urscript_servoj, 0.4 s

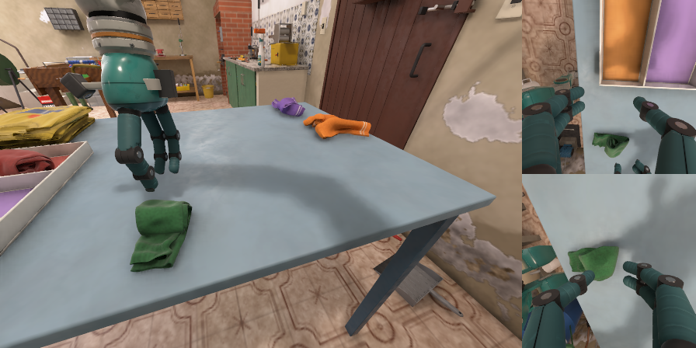R joints 97 20 -85 67 -76 81 -104, 460 51 81, -17 4 -98, 96 -22 -18, 40, tips 0 -29 145, 12 28 147, -12 28 147. L joints 119 75 -124 117 -76 57 53, 398 271 117, 0 0 -100, 100 0 0, 69, tips 0 44 145, 12 -43 147, -12 -43 147. Torso joints 482. Base. Head -17 34. Camera 193 -26 235, 79 -24 -57, -30 -95 0
servoj([1.6968, 0.3549, -1.4818, 1.1647, -1.3184, 1.4146, -1.8079]) # right
rq_move(174) # right
set_thumb([0.000, -0.029, 0.145]) # right
set_index([0.012, 0.028, 0.147]) # right
set_middle([-0.012, 0.028, 0.147]) # right
servoj([2.0776, 1.3077, -2.1598, 2.0476, -1.3291, 0.9953, 0.9275]) # left
rq_move(115) # left
set_thumb([0.000, 0.044, 0.145]) # left
set_index([0.012, -0.043, 0.147]) # left
set_middle([-0.012, -0.043, 0.147]) # left
set_torso([0.482])
set_base([0.000, 0.000, 0.0000])
set_head([-0.3015, 0.6012])

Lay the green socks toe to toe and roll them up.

servoj([1.6402, 0.3456, -1.4769, 1.1187, -1.2884, 1.4006, -1.7830]) # right
rq_move(175) # right
rq_move(114) # left
set_head([-0.3004, 0.5986])
